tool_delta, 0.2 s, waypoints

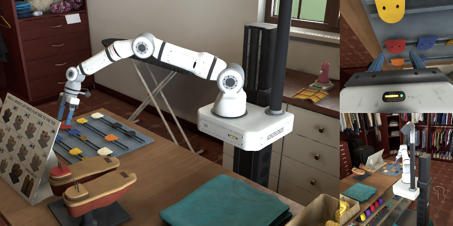R -520 751 1634, -30 91 -28, 68 0 -74, 68. Base. Camera 806, -1 41 91, 100 2 0

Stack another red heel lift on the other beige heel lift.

R506500514
